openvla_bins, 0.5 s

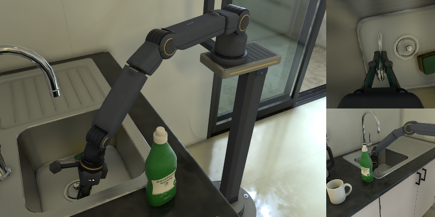R -238 263 868, -31 83 46, -33 -55 76, 5. Camera 1473, -1 -80 -59

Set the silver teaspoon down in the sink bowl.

129 155 149 130 129 128 0
